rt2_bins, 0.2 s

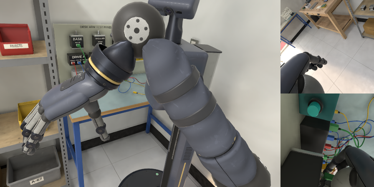R 195 -768 328, 100 -2 -6, -5 19 -98, 2, tips 15 35 125, 16 59 126, 7 46 62, -10 43 56, -22 42 51. L 389 470 432, 0 0 -100, -100 0 0, 96, tips 15 12 123, 21 -106 124, 4 -106 125, -13 -107 122, -28 -104 102. Base. Camera 331 744 666, -19 -87 -46, -98 17 9

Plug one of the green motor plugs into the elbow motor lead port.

0 128 128 128 128 128 128 255 128 129 128 128 127 127 128 128 128 128 128 128 128 128 128 128 128 128 128 128 128 0 128 128 128 128 128 128 128 128 128 128 128 128 128 128 128 128 128 128
